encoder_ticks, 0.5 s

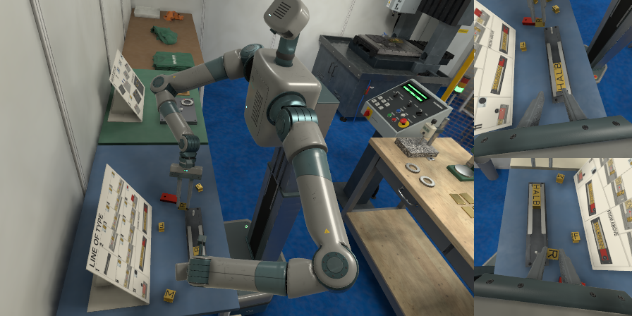R joints 64 18 -109 119 -144 57 39, 396 104 924, 12 48 -87, 97 -24 0, 29. L joints 2 75 -30 108 -83 61 -80, 393 410 940, -3 -50 -87, -100 5 0, 46. Torso joints 903. Camera 512 930 1910, -27 -72 -64, -96 24 14
2772,2251,809,3401,407,2694,2496,29,2075,2900,1712,3274,1109,2746,1140,46,903

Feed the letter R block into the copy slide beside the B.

2771,2166,767,3350,431,2644,2427,18,2076,2901,1712,3277,1108,2746,1142,46,903
